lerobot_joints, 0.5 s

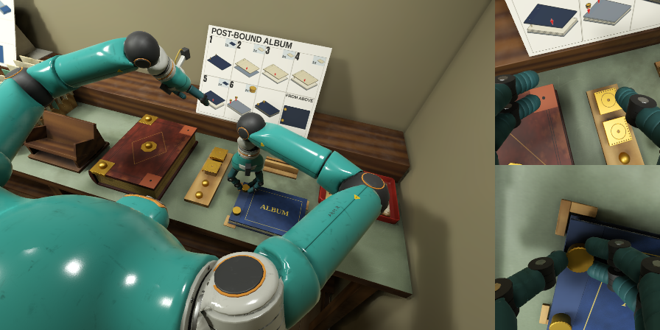R joints 81 53 -65 107 -97 91 -36, 446 -138 42, 0 0 -100, 28 -96 1, 14, tips 0 -16 145, 12 15 146, -12 15 146. L joints 90 50 -48 108 -117 89 -36, 561 71 243, 59 -18 -79, -30 -95 0, 66, tips 0 42 145, 12 -41 147, -12 -41 146. Torso joints 467. Base. Camera -59 -245 676, 68 14 -72, 28 -96 7
{"right_j1.pos": 81.1, "right_j2.pos": 53.0, "right_j3.pos": -65.0, "right_j4.pos": 106.9, "right_j5.pos": -97.2, "right_j6.pos": 90.8, "right_j7.pos": -36.1, "right_grip.pos": 11, "right_thumb_x.pos": 0.0, "right_thumb_y.pos": -16.4, "right_thumb_z.pos": 145.1, "right_index_x.pos": 11.5, "right_index_y.pos": 14.5, "right_index_z.pos": 146.4, "right_middle_x.pos": -11.5, "right_middle_y.pos": 15.4, "right_middle_z.pos": 146.5, "left_j1.pos": 89.9, "left_j2.pos": 49.5, "left_j3.pos": -47.7, "left_j4.pos": 107.7, "left_j5.pos": -117.3, "left_j6.pos": 89.5, "left_j7.pos": -35.9, "left_grip.pos": 52, "left_thumb_x.pos": 0.0, "left_thumb_y.pos": 41.9, "left_thumb_z.pos": 145.2, "left_index_x.pos": 11.5, "left_index_y.pos": -40.7, "left_index_z.pos": 146.7, "left_middle_x.pos": -11.5, "left_middle_y.pos": -40.7, "left_middle_z.pos": 146.4, "t1.pos": 467.3, "forward.pos": 0.0, "left.pos": 0.0, "turn_left.pos": 0.0}

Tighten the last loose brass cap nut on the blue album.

{"right_j1.pos": 80.4, "right_j2.pos": 52.9, "right_j3.pos": -64.1, "right_j4.pos": 107.0, "right_j5.pos": -97.5, "right_j6.pos": 91.4, "right_j7.pos": -17.8, "right_grip.pos": 0, "right_thumb_x.pos": 0.0, "right_thumb_y.pos": 6.6, "right_thumb_z.pos": 134.1, "right_index_x.pos": 11.5, "right_index_y.pos": -2.6, "right_index_z.pos": 139.3, "right_middle_x.pos": -11.5, "right_middle_y.pos": -2.7, "right_middle_z.pos": 139.0, "left_j1.pos": 89.9, "left_j2.pos": 49.5, "left_j3.pos": -47.8, "left_j4.pos": 107.7, "left_j5.pos": -117.3, "left_j6.pos": 89.5, "left_j7.pos": -35.8, "left_grip.pos": 52, "left_thumb_x.pos": 0.0, "left_thumb_y.pos": 42.2, "left_thumb_z.pos": 145.2, "left_index_x.pos": 11.5, "left_index_y.pos": -41.1, "left_index_z.pos": 146.7, "left_middle_x.pos": -11.5, "left_middle_y.pos": -41.1, "left_middle_z.pos": 146.4, "t1.pos": 467.3, "forward.pos": -0.1, "left.pos": 0.0, "turn_left.pos": 0.0}
